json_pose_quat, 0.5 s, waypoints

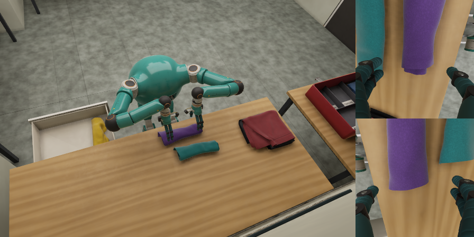R 431 -97 902, 22 -1 -98, 98 -1 22, 125, tips 0 -72 145, 12 70 147, -12 71 147. L 432 106 901, 22 0 -98, -98 0 -22, 110, tips 0 64 145, 12 -63 147, -12 -63 147. Base. Camera 1083 -399 2130, -48 27 -83, 38 92 8
{"right": {"position": [0.431, -0.097, 0.902], "rotation": [0.079, 0.707, 0.699, 0.075], "gripper": 0.125, "thumb": [0.000, -0.072, 0.145], "index": [0.012, 0.070, 0.147], "middle": [-0.012, 0.071, 0.147]}, "left": {"position": [0.432, 0.106, 0.901], "rotation": [0.078, -0.702, 0.703, -0.080], "gripper": 0.110, "thumb": [0.000, 0.064, 0.145], "index": [0.012, -0.063, 0.147], "middle": [-0.012, -0.063, 0.147]}, "base": [0.000, 0.000, 0.000]}

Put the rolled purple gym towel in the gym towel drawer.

{"right": {"position": [0.435, -0.092, 0.858], "rotation": [0.019, 0.717, 0.697, 0.017], "gripper": 0.114, "thumb": [0.000, -0.064, 0.147], "index": [0.012, 0.064, 0.148], "middle": [-0.012, 0.064, 0.148]}, "left": {"position": [0.442, 0.105, 0.858], "rotation": [0.020, -0.696, 0.717, -0.019], "gripper": 0.098, "thumb": [0.000, 0.055, 0.146], "index": [0.012, -0.057, 0.148], "middle": [-0.012, -0.056, 0.148]}, "base": [0.000, 0.000, 0.001]}
